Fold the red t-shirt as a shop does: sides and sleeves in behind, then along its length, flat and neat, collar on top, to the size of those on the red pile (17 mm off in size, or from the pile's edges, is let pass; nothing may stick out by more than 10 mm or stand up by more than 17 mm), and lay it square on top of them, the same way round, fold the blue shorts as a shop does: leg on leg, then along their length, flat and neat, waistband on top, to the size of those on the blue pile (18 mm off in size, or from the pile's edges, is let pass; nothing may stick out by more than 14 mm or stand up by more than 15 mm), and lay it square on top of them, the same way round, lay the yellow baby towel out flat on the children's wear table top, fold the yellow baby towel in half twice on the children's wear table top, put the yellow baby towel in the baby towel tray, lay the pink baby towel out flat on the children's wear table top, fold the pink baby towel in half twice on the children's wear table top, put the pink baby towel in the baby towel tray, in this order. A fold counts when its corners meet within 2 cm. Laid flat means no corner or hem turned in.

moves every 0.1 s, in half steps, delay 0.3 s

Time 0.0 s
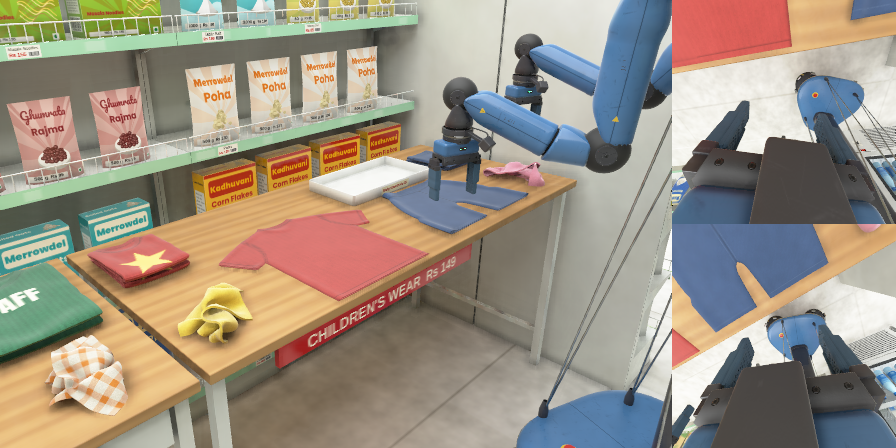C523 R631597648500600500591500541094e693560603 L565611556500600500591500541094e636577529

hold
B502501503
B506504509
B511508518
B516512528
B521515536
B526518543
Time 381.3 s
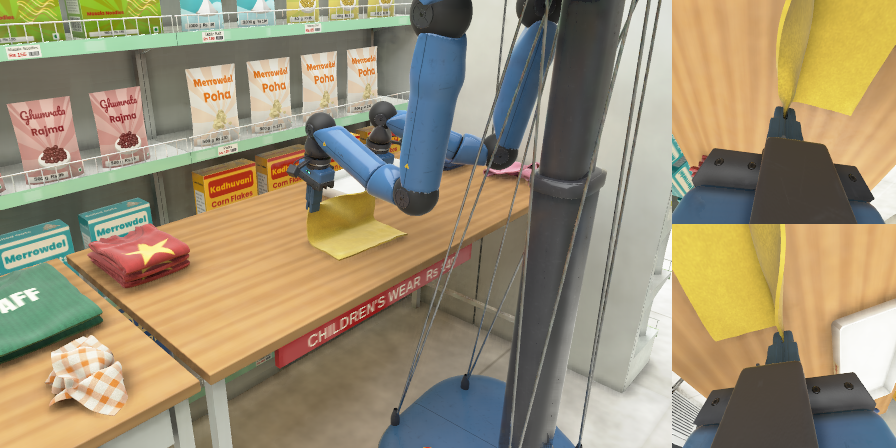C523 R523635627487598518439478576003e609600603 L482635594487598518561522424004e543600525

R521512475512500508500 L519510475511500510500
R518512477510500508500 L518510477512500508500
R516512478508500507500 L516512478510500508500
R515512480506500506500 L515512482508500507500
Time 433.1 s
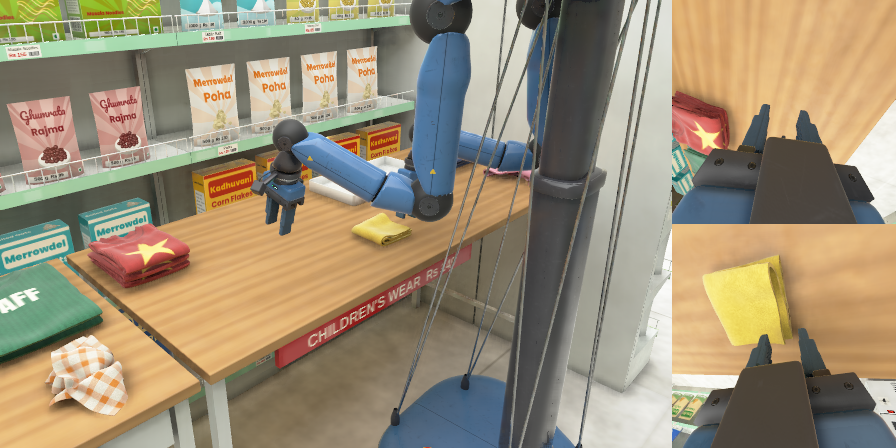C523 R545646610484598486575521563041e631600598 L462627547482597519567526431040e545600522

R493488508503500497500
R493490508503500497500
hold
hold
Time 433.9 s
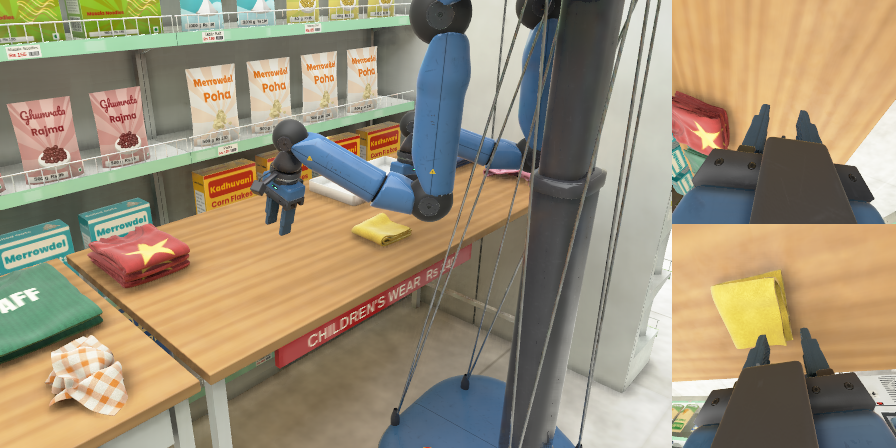C523 R543642612489599491576514564046e626600600 L462627547482597519567526431040e545600522

R490514499501500498500
R491518497
R493518496
R494520498500498500500
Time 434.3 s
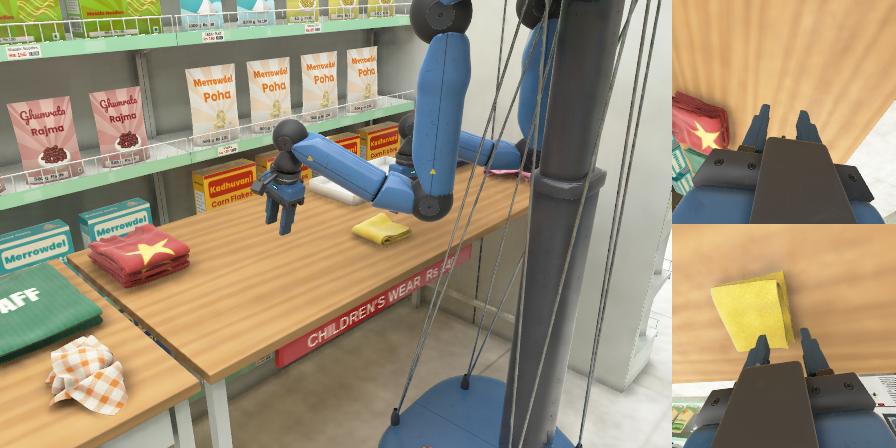C523 R541645612490599491576513564046e624600600 L462627547482597519567526431040e545600522

R494520498
R496522499
R498522499
R500522500
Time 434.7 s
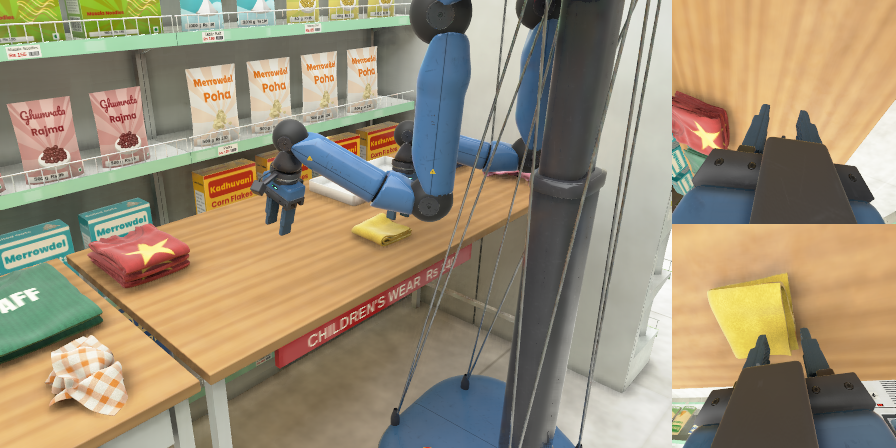C523 R540650611490599491575513565046e623600600 L462627547482597519567526431040e545600522

R500522500
R502520501
R500518500
R500516500
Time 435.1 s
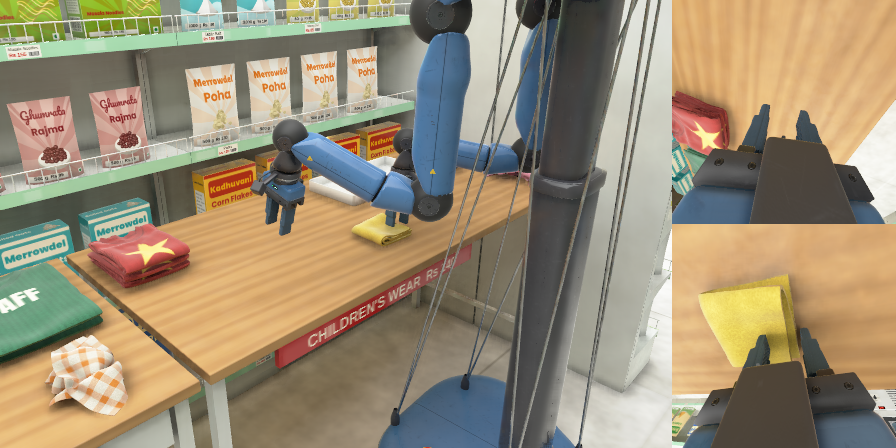C523 R540655611490599491575513565046e623600600 L462627547482597519567526431040e545600522

R500512500
R502510501503500499500
hold
R501508498501500498500
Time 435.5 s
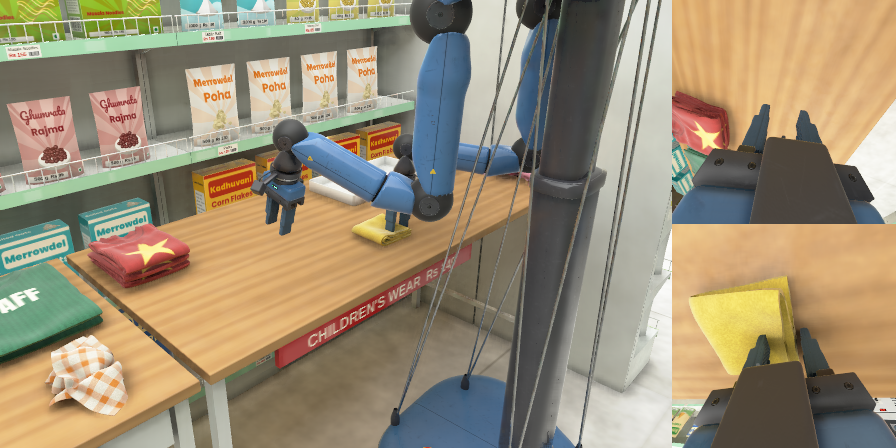C523 R540657612490599491575514565046e623600600 L462626547482596519567526431040e545600522

hold
hold
R501508498497500501500
R499508497494500504496
R497508497496500505500
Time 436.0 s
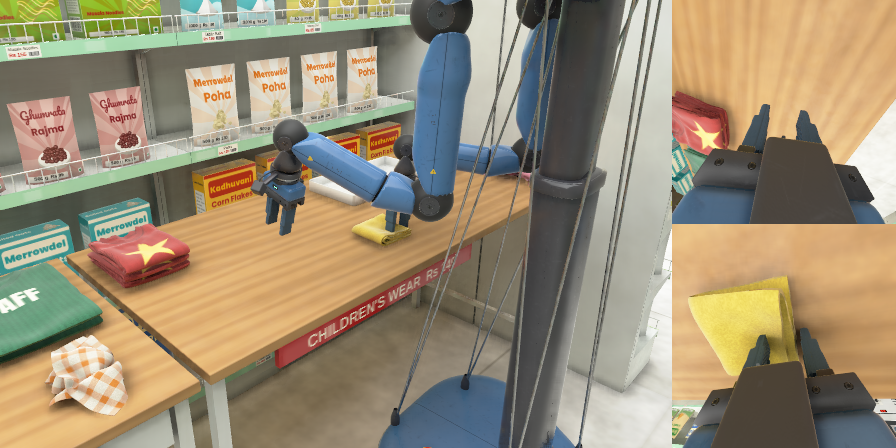C523 R539658611490599491575513565046e624600600 L462627547482597519567526431040e545600522

R497508497497500503492
R497508497497500501500
R495506496497500501488
R499508497497500501500
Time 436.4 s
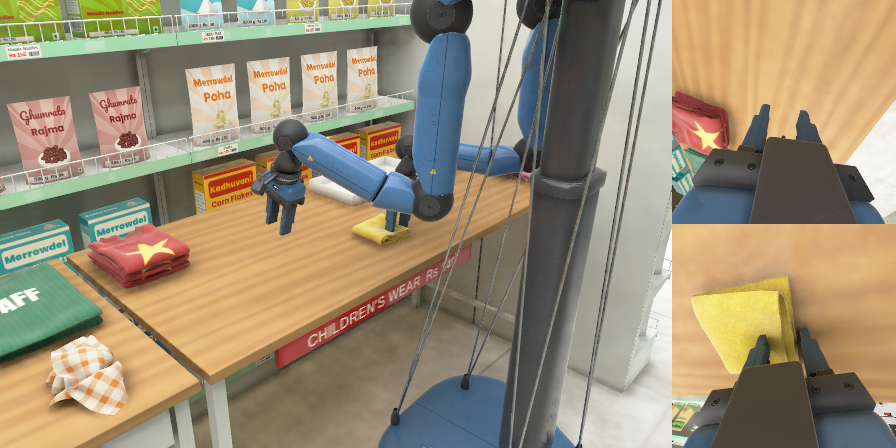C523 R539658611486598488574518564045e625600600 L462627547482596519567526431040e545600522

R499508497497500501493
R497506497497500503500
R499508497497500503494
R499508497497500503500
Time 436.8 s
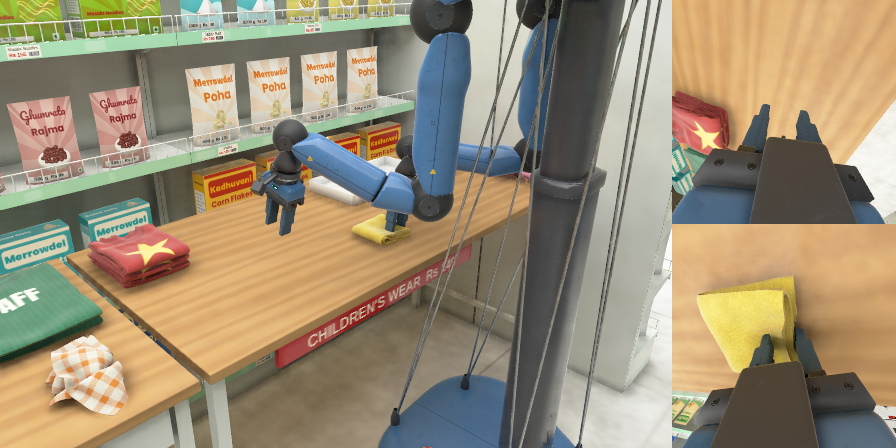C523 R538658610483598485574522564030e625600600 L462627547482596519567526431040e545600522

R499508497497500503495
R499508496497500503500
R499508497497500503495
R499508497497500503500
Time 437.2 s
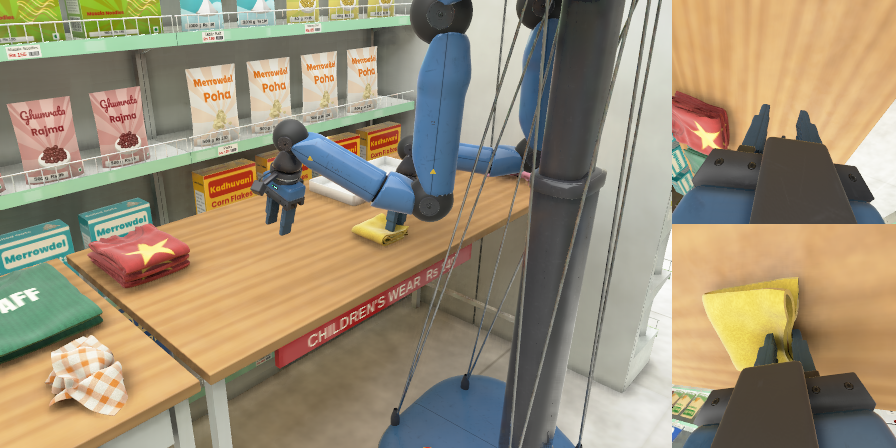C523 R537657610479596482573527563021e626600599 L462627547482596519567526431040e545600522

R499508496497500501493
R497506495
R499508497500500500493
R499508497
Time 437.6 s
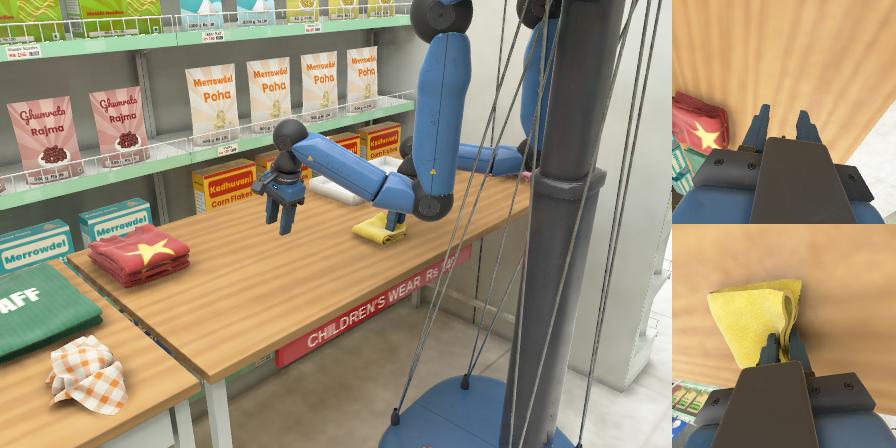C523 R536657609476595480572531562015e627600599 L462626547482596519567526431040e545600522

R501508498499500497494
R501510498499500497494
R501512496501500498495
R501510496501500498495
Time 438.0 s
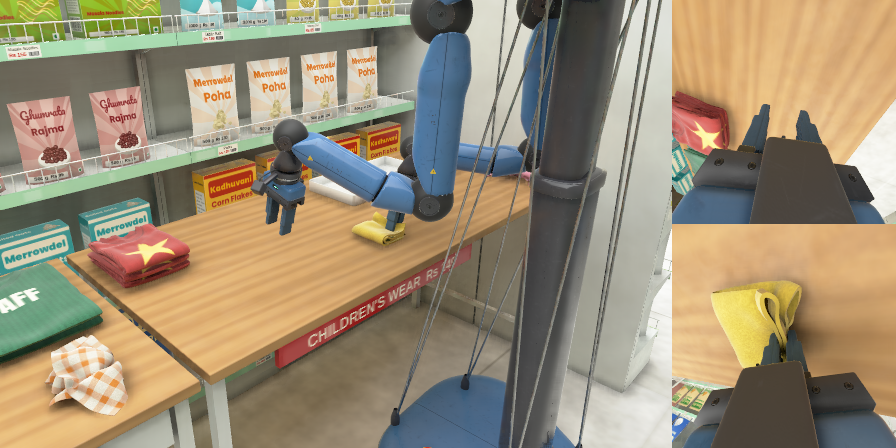C523 R536657609475595480572532562011e627600599 L462626547482596519567526431040e545600522

R503510499501500498495
hold
hold
hold
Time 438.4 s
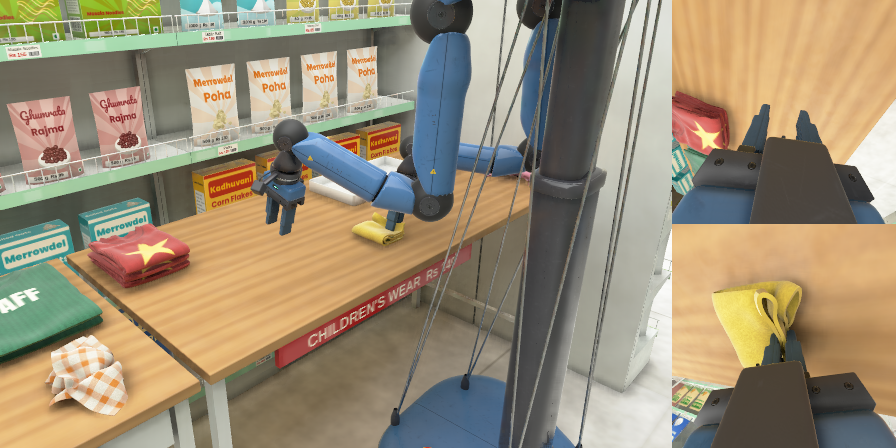C523 R536657609475595480572532562010e627600599 L462627547482596519567526431040e545600522

R501506496
R499500496
R497496495501500496500
R496492492503502497500
R496488494
R495484496503500499500
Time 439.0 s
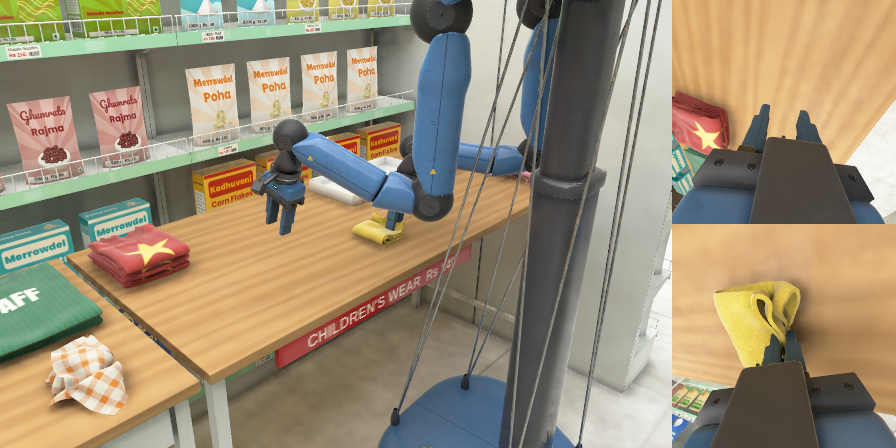C523 R536656609476595480572531562009e626600599 L462627547482597519567526431040e545600522

R495480496503500499500
R495476496503500499500
R492474497504500499500
R492472497
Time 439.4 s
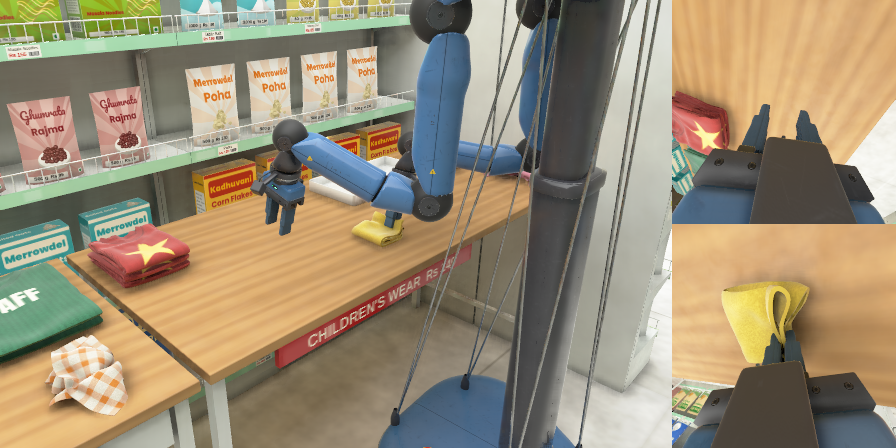C523 R535653608477596483573528563009e625600600 L462627547482597519567526431040e545600522

R492468497504502499500
R492464499508502503500
R489460501509502503500 L500500500
R486458504509502503500
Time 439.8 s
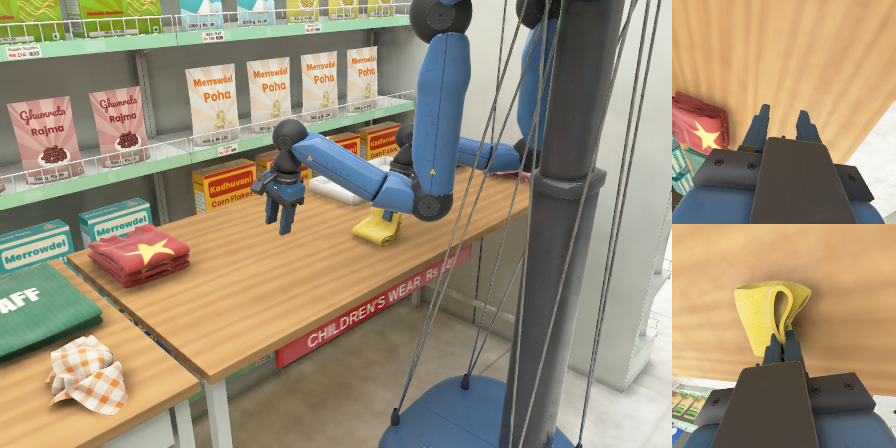C523 R533647607478596486573526563009e624600600 L462627547482597519567526431040e545600522

R483456507511502504500
R482454509511502504500
R483458513509500503500
R480462521508500503500
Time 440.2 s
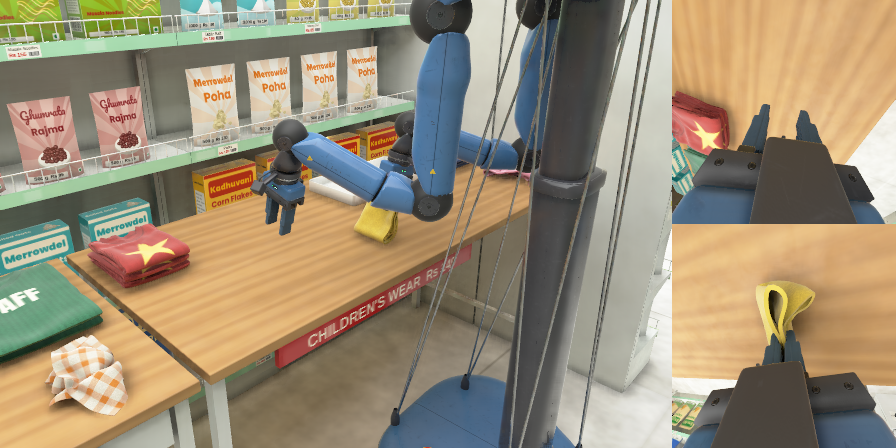C523 R530636608475597494573523564009e621600601 L462627547482597519567526431040e545600522

R480464535
R479464550504498499500
R479468563504498499500
R478470571504498499500
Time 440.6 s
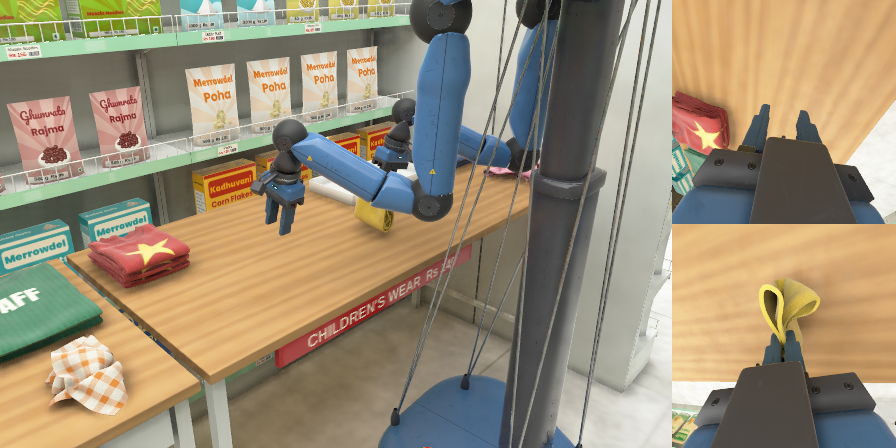C523 R526627613473596500573521565009e615600602 L462627547482597519567526431040e545600522

R477474575504498499500
R476480576504498499500
R478486577
R480490580503498499500
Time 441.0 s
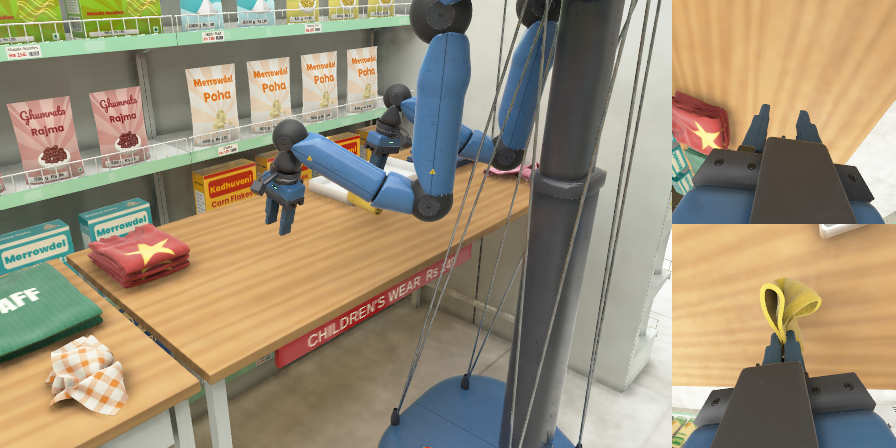C523 R521621628473596502572519567008e605599606 L462627547482597519567526431040e545600522

R481494582501498498500
R481496582499498497500
R483496583499498497500
R483498581499498497500
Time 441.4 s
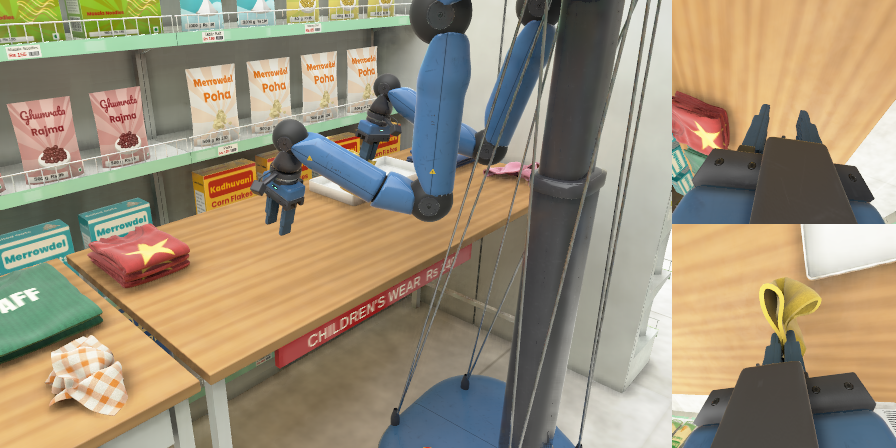C523 R516619646474597502571518568008e595596613 L462627547482596519567526431040e545600522

R483498575
R487498565498498499500
R490498554
R489500545498500499500
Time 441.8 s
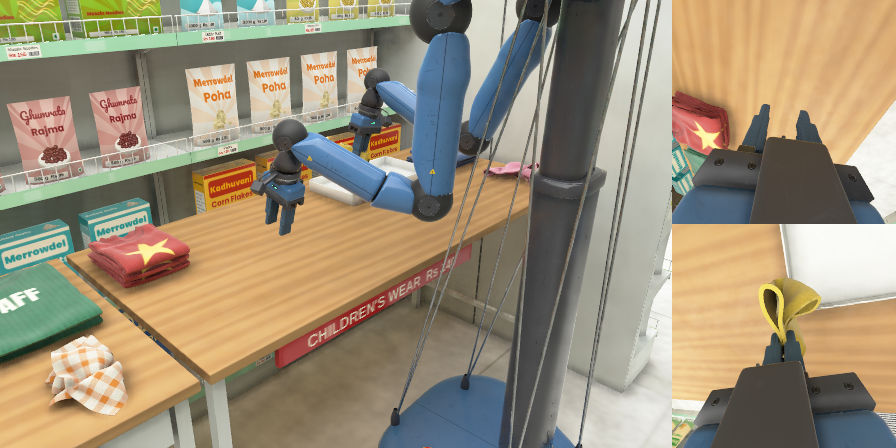C523 R512618664476597500571518568008e587592623 L462627547482597519567526431040e545600522

R489502539498500499500
R492504537498500499500
R493506534498498499500
R494508530498498499500
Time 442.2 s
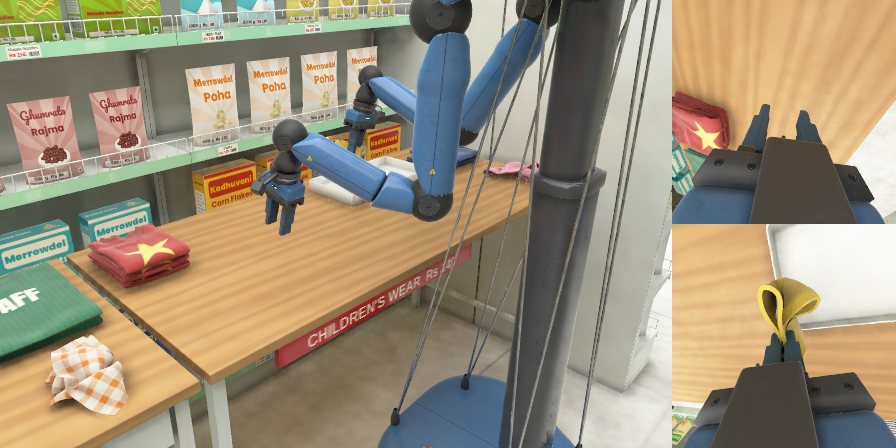C523 R510618674477597498571519568008e583588630 L462627547482597519567526431040e545600522

R494508525498500499500
R495508521498500499500
R496508518498500499500
R497508514498500499500
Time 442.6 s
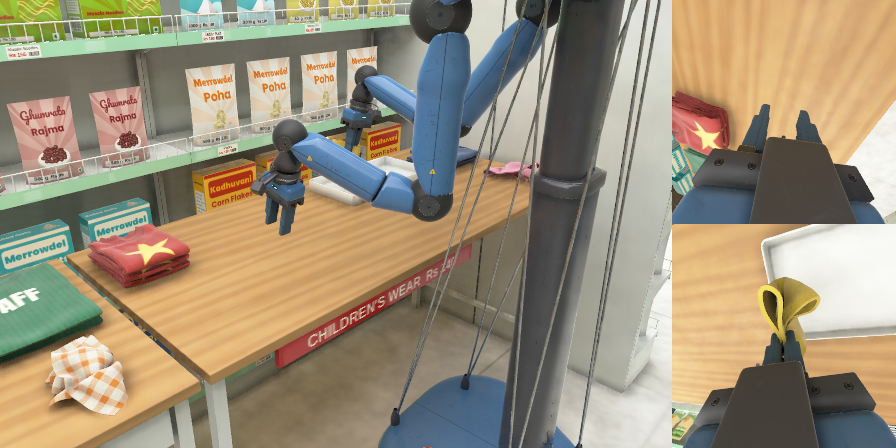C523 R508620681477597495570519568008e580584634 L462627547482597519567526431040e545600522

R496506511497498501500
R497506509
hold
R499500502
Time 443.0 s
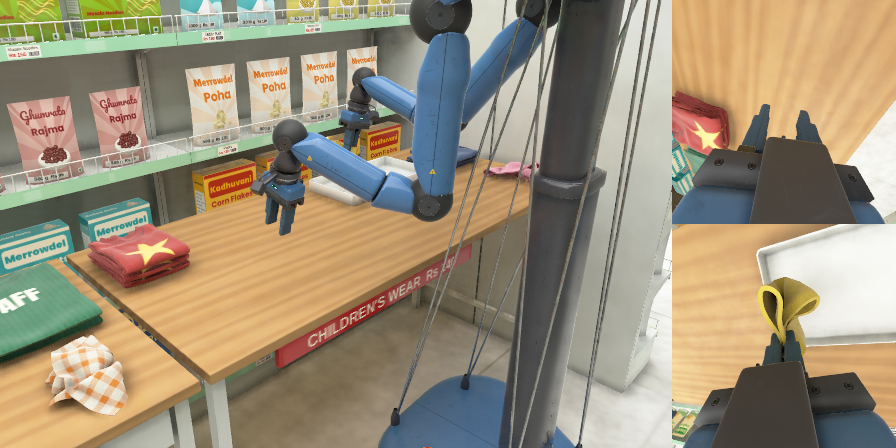C523 R507622685478597493570521568008e578582637 L462627547482597519567526431040e545600522

R500500500
hold
hold
hold
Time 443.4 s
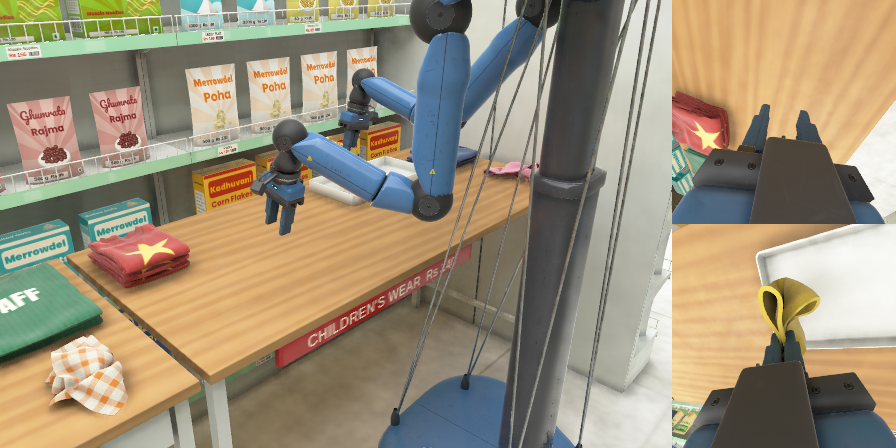C523 R507623686478597493570521568008e578582638 L462627547482597519567526431040e545600522

R500506500
R500512500497500501500
R503514499495500503500
R503514499495498503500
R502518501497498503500
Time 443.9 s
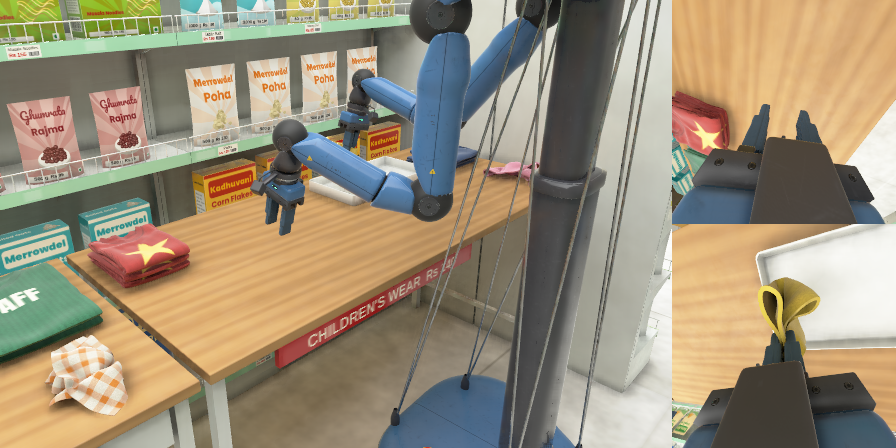C523 R507624686477597493570521568008e578582638 L462627547482597519567526431040e545600522

R501520503497500503500
R502522501494500504500
R503524503494500504500
R505526504494500504500
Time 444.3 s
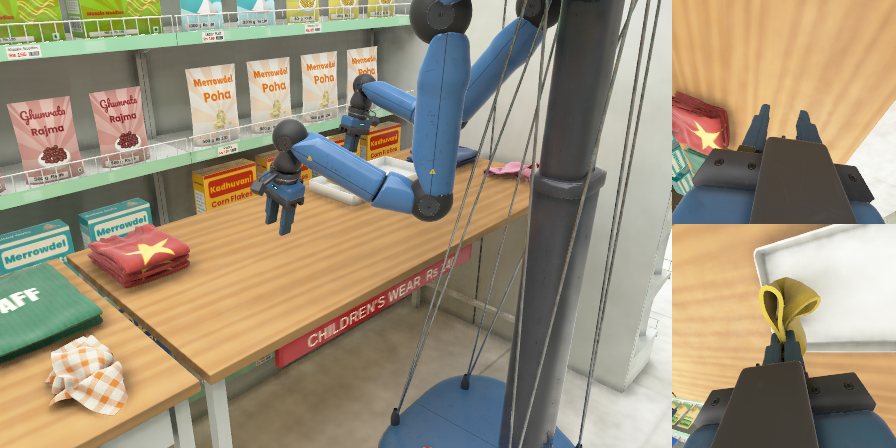C523 R507628686476596490569525568008e579582638 L462627547482597519567526431040e545600522

R504526506494498504500
R510526508494498504500
R515526513494500506500
R518528515494500506500
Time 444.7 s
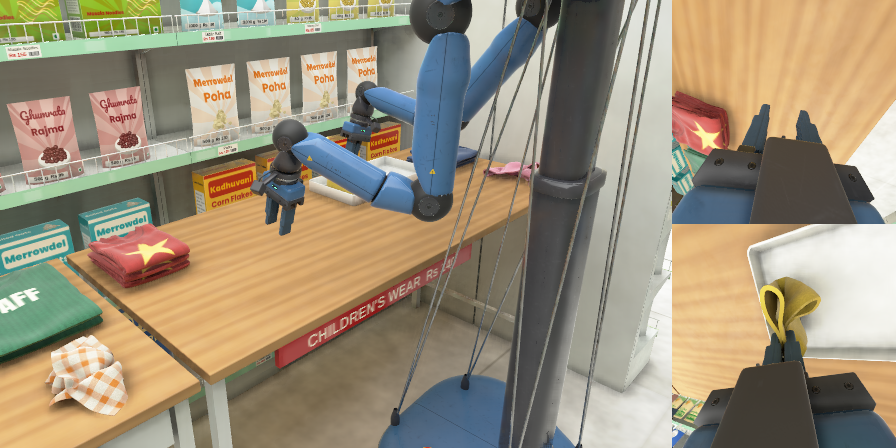C523 R508635687473595485568530567008e580582640 L462627547482597519567526431040e545600522

R521528520494500504500
R521528520495500503500
R519526519495500503500
R520524517497498501500
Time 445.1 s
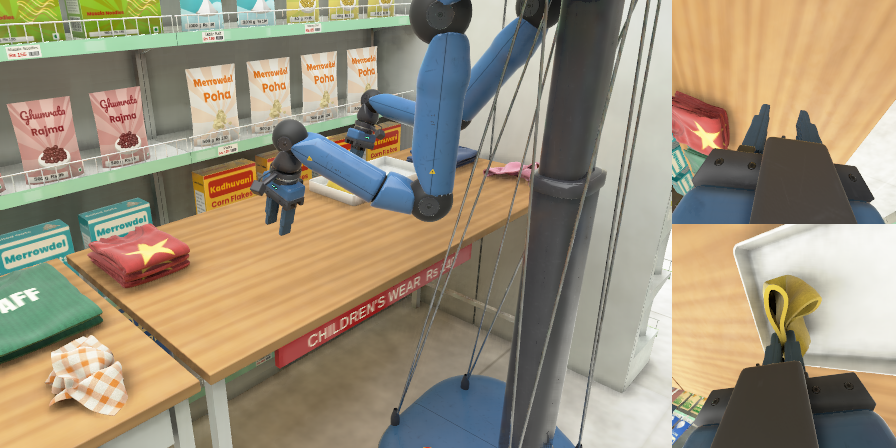C523 R511640690469593481567535565008e583582642 L462627547482597519567526431040e545600522

R519524519
R518524516498500499500
R516520516498500499500
R513518513
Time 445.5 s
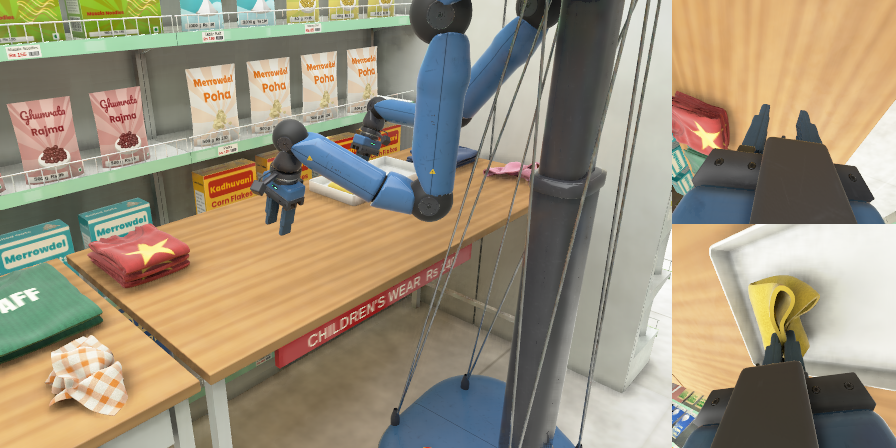C523 R516646694469592478566538565008e584580646 L462627547482597519567526431040e545600522

R509516510501500498500
R508514507501500496500
R506512506
R505512504501500498500
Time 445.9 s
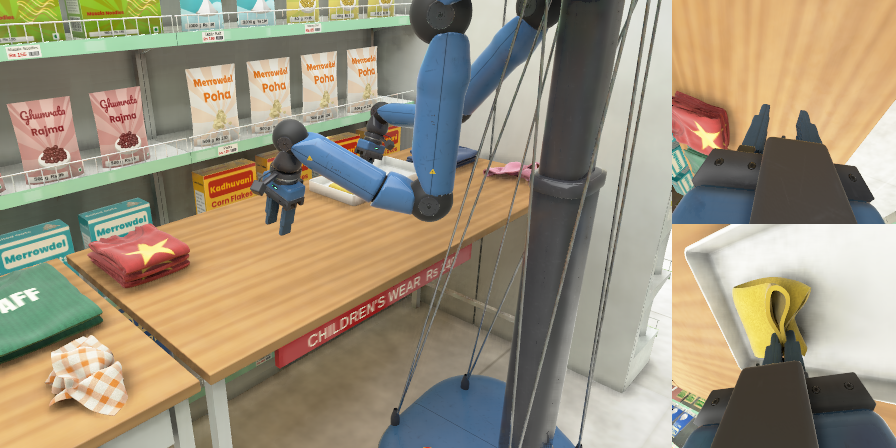C523 R519651697469593478566538565008e583578649 L462627547482597519567526431040e545600522

R505510504501500496500
R504510501
R502510501501498498500
R502508501501498496500
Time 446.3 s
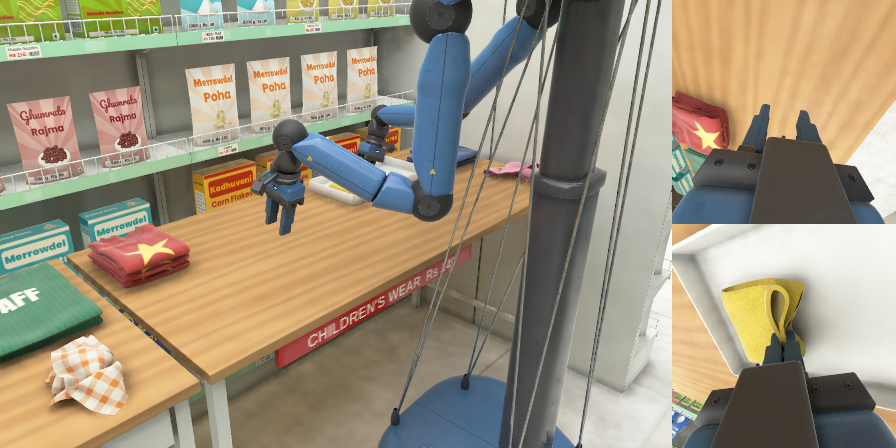C523 R520654699472593478567535565008e583577650 L462627547482597519567526431040e545600522

R503508499
hold
R501506498501500498500
hold
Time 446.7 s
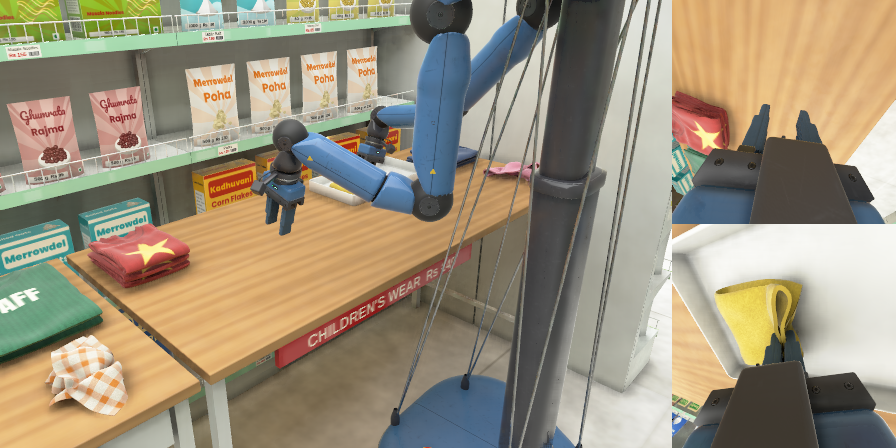C523 R520654699473594479567534566008e582576651 L462627547482596519567526431040e545600522

hold
R504508499503500497508
R506508502506500494516
R507508504508500490500
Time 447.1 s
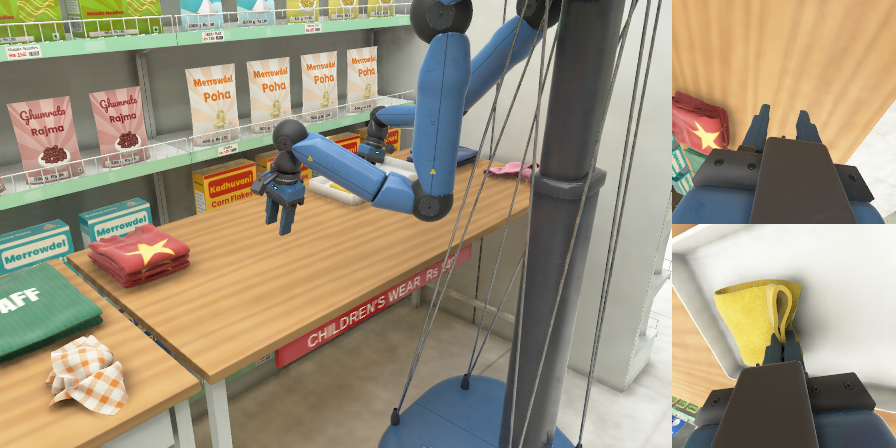C523 R520655699474594479567533566008e582576650 L462627547482596519567526431040e545600522

R509508505508500488524
R508506507510500489500
R506502506510500491508
R506500506510500491500
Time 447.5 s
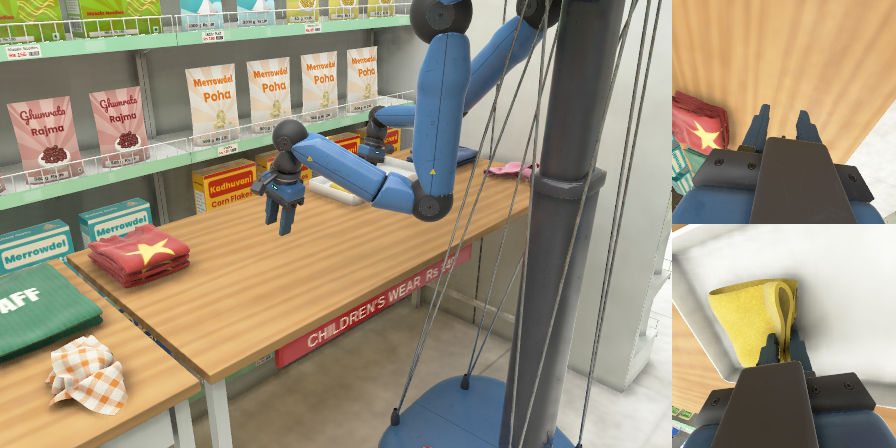C523 R522655700479597484569526567032e581577649 L462627547482596519567526431040e545600522

R507500504507500492508
R506500506506500496500
R506502506503500497504
R504502506503500497500
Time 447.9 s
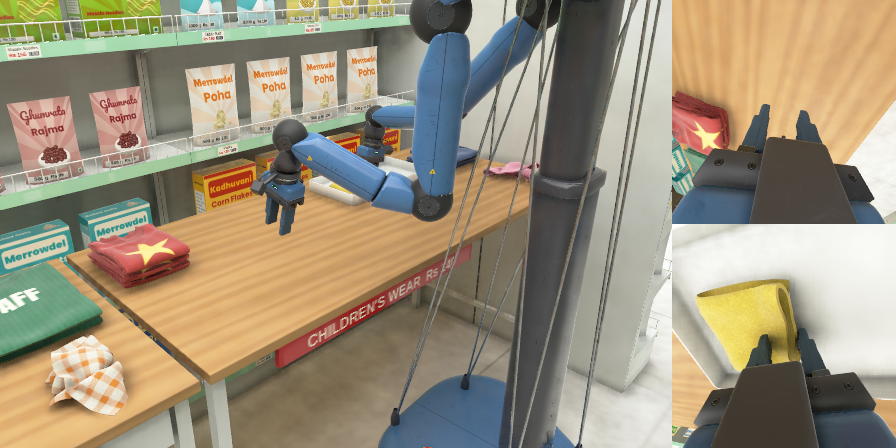C523 R523655702486599491571517569048e581578647 L462627547482597519567526431040e545600522

R505498504503500497500
R504494501503500497500
R502488501
R500482500
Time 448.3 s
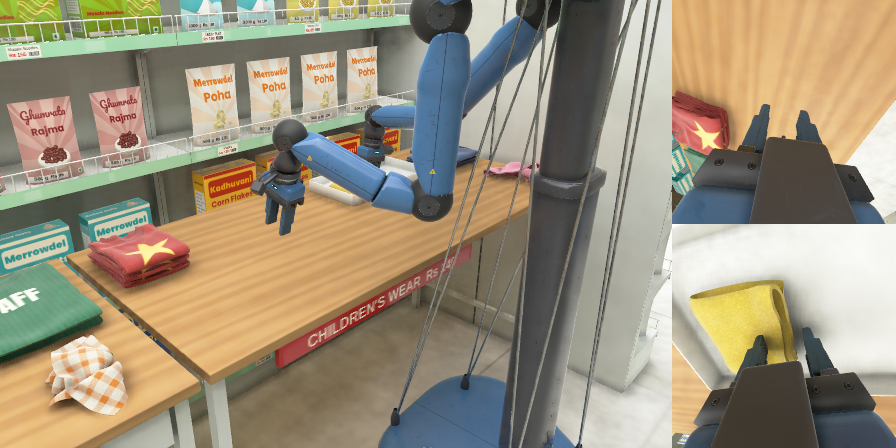C523 R524655703488599493571513569052e581578647 L462627547482597519567526431040e545600522

R502478501502500501500
R502476501
R500474500501500503500
R500472500
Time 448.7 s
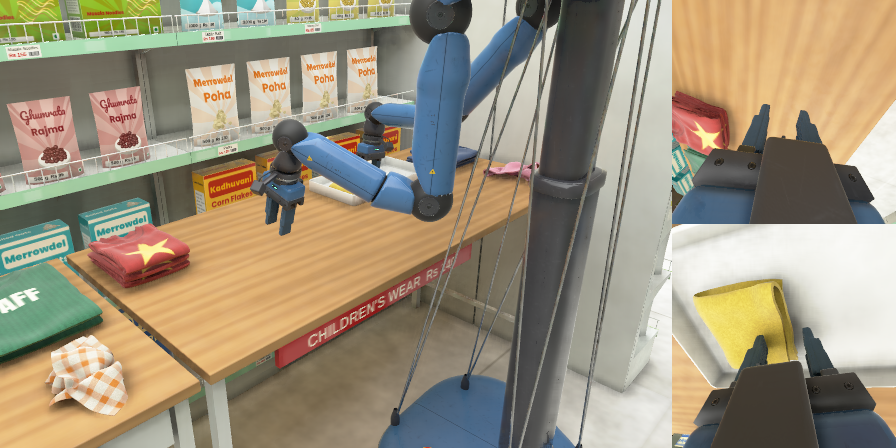C523 R524652703488599495571512569052e582579646 L462627547482597519567526431040e545600522

R502472501502500501500
R504474501
R504476499502502501500
R504476499504502501500
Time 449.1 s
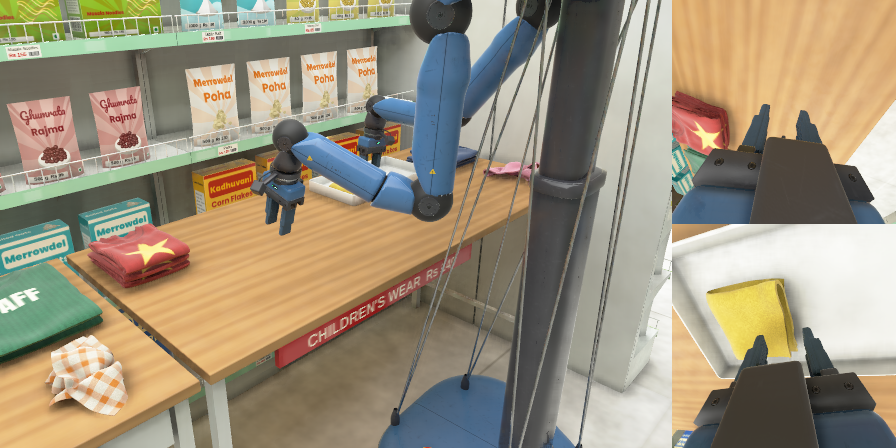C523 R525646703487599496571512569052e583581644 L462627547482597519567526431040e545600522

R504478499
R504482501502500501500
R504488501
R503494499
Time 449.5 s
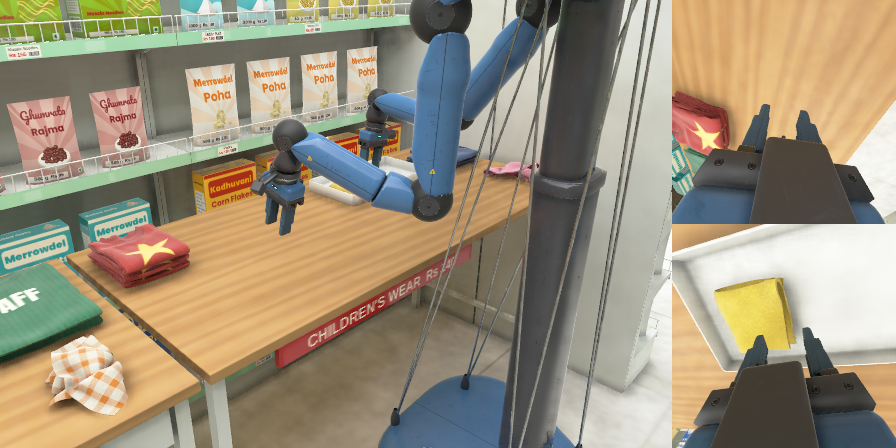C523 R526640703487599498571511569052e585583643 L462627547482597519567526431040e545600522

hold
hold
hold
R508494496502500501500
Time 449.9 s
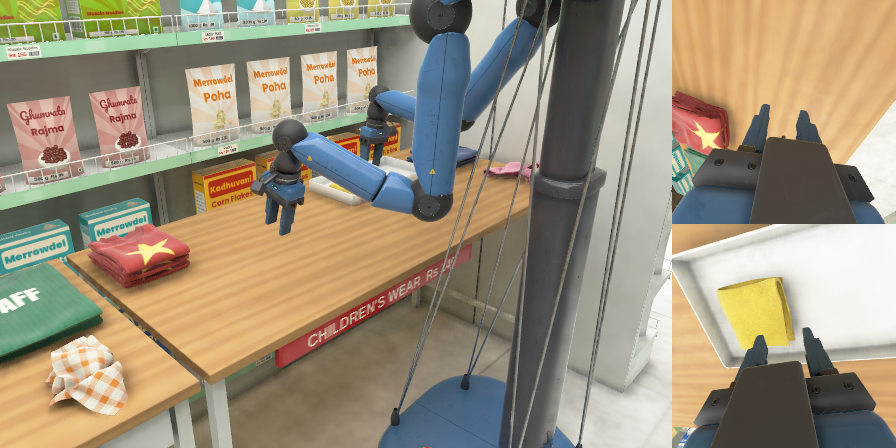C523 R526639703486599498572511569052e585583642 L462627547482597519567526431040e545600522

R517490493
R525490489501500503500
R528492486503500503500
R530492487
R532492487501500503500
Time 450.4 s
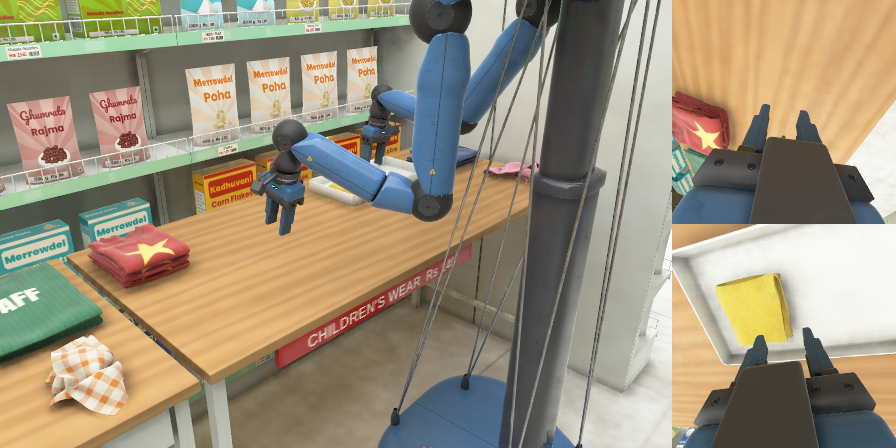C523 R530637701485599500571511569052e588586640 L462627547482597519567526431040e545600522

R530494485503500503500
R531496483503498503500
R530498485503492505500
R530500485503488505500
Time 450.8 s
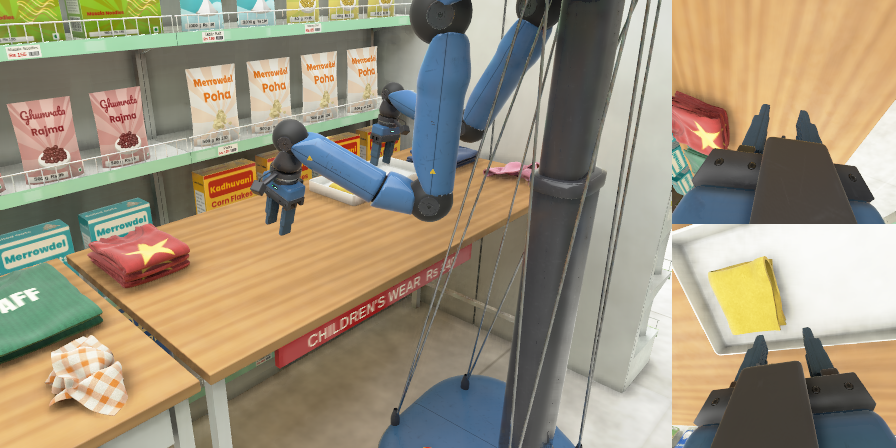C523 R536636698483599502571511569052e594590634 L462627547482597519567526431040e545600522

R528502486503486505500
R526504486502486507500
R523504487502488507500
R523504487501488504500
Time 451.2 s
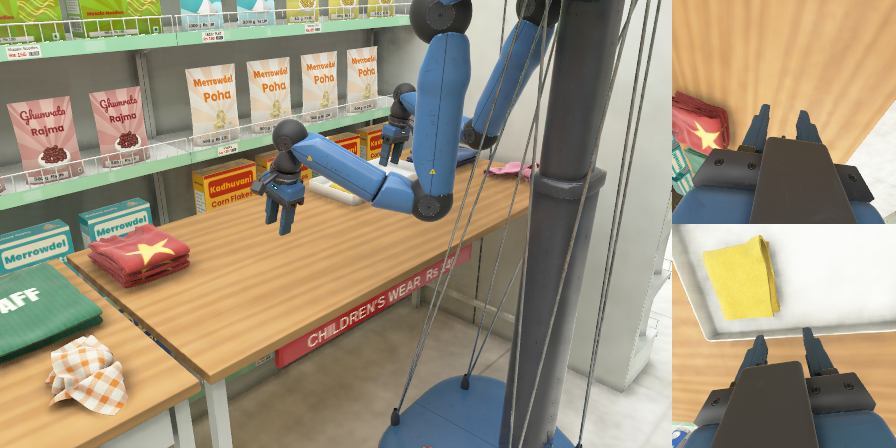C523 R543636695479598503565512575052e600594629 L462627547482597519567526431040e545600522

R519506487501488504500
R516506489503490505500
R514506490501492503500
R511506493501494503500
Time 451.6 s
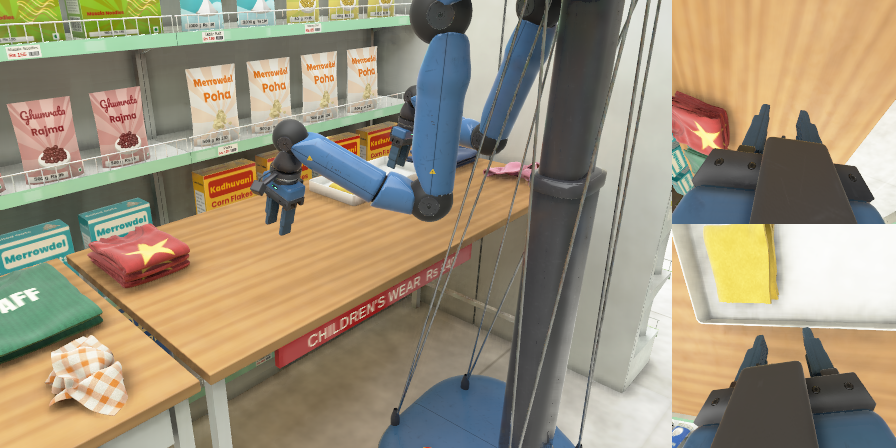C523 R548637692474597502556514582052e604596625 L462627547482597519567526431040e545600522

R506504496
R503500499500498500500
hold
R500500500
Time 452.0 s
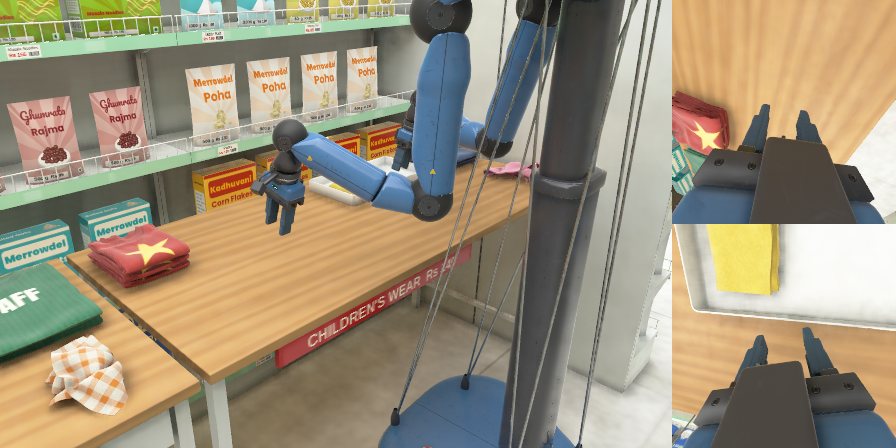C523 R550638690472596501553514584052e607597622 L462627547482597519567526431040e545600522

R498500499500500500497
R496498499501494498507
R494498500503486497490
R491498501503480497500
R489498501503478497489
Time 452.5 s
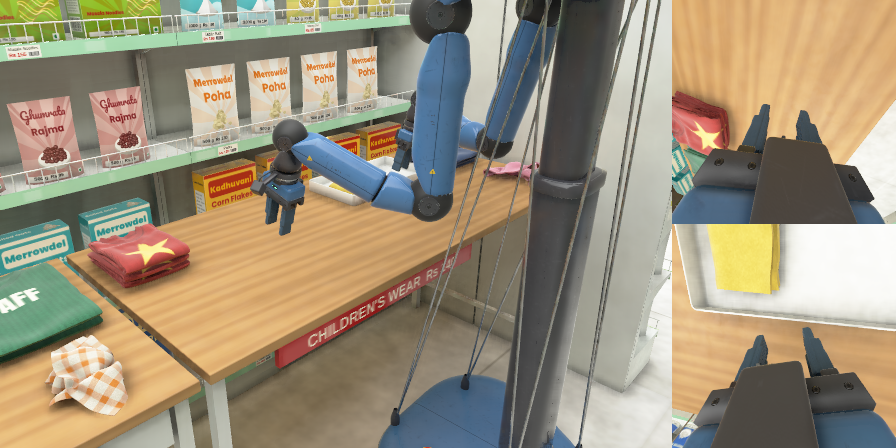C523 R550638690473596501550514585052e606597623 L462627547482597519567526431040e545600522

R490496499504476495500
R488496498504474495484
R487496500506472496500
R487498500506470496493
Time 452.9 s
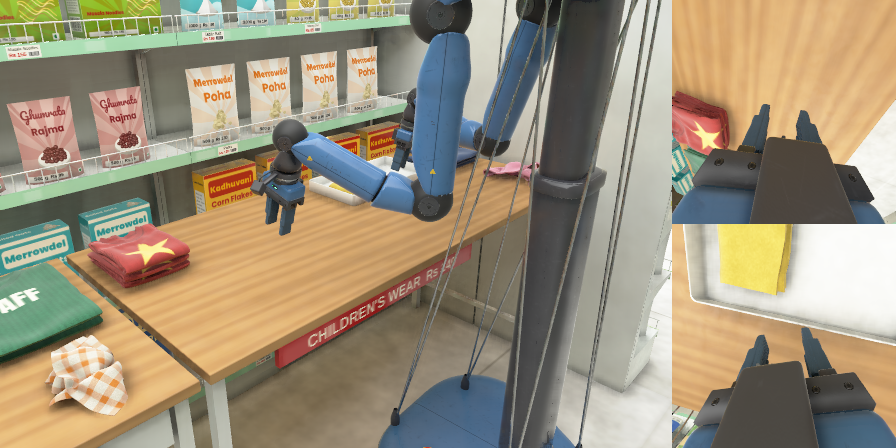C523 R548638690475597499538510592041e604596625 L462627547482597519567526431040e545600522

R486498497506468494500
R485498499506466494493
R487500500506466494500
R486500497506464494492
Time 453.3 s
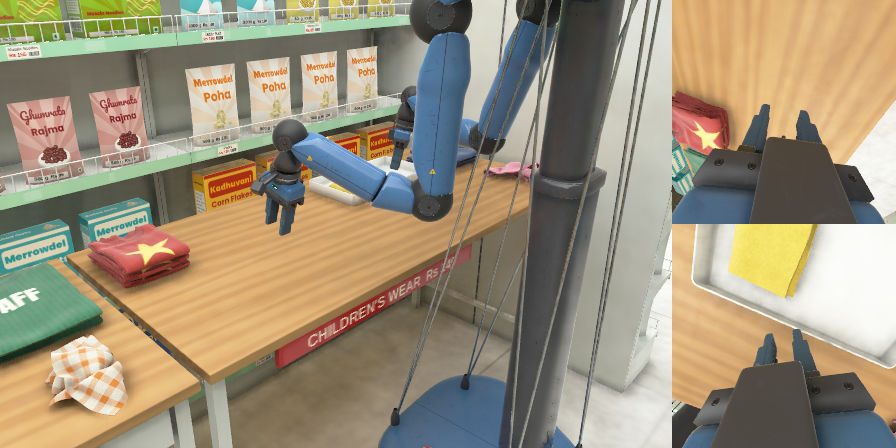C523 R545637690479598498516505598025e601595627 L462627547482597519567526431040e545600522

R486498497506464494500
R486498497506466494500
R486502497506468494500
R487504500504470495500
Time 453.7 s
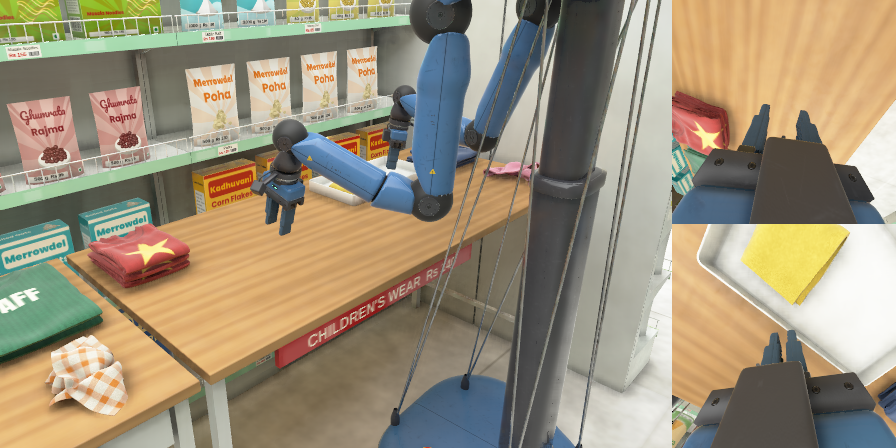C523 R542637690485599498489500599010e598593629 L462627547482597519567526431040e545600522

R488506498504470495500
R488510498506472496503
R490514499506474496503
R492514497504476495490
